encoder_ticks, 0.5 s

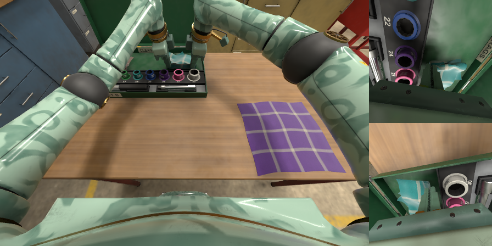R joints 100 8 -82 54 110 -96 -15, 677 -37 46, 19 14 -97, -98 0 -19, 3. L joints 83 4 -42 59 88 -124 -12, 677 70 47, 19 -15 -97, 98 0 19, 4. Torso joints 219. Base. Head 0 60. Camera 187 0 385, 50 0 -87, 0 -100 0
3190,2135,1110,2666,3303,952,1874,3,2990,2091,1569,2714,3050,642,1915,4,219,0,0,2048,2047,2733

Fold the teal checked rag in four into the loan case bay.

3183,2110,1116,2608,3338,923,1854,0,3001,2075,1572,2661,3071,628,1908,0,219,0,0,2048,2047,2733
